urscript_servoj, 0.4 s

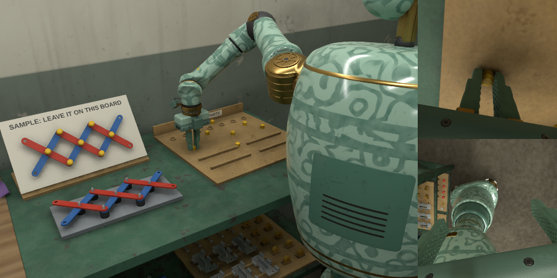R joints 138 51 -96 123 -96 121 -148, 344 -201 332, 0 0 -100, 0 -100 0, 110. L joints 118 35 117 106 -83 -58 -49, 171 622 26, 0 0 -100, 93 -38 0, 16. Torso joints 318. Base. Camera -804 -140 628, 74 53 -42, 57 -82 -3
servoj([2.4036, 0.8881, -1.6705, 2.1465, -1.6801, 2.1047, -2.5844]) # right
rq_move(0) # right
servoj([2.0595, 0.6034, 2.0367, 1.8430, -1.4569, -1.0068, -0.8620]) # left
rq_move(219) # left
set_torso([0.318])
set_base([0.000, 0.000, 0.0000])

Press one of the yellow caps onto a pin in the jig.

servoj([2.1037, 0.5689, 1.9708, 1.8682, -1.4854, -1.0518, -0.8285]) # left
rq_move(254) # left
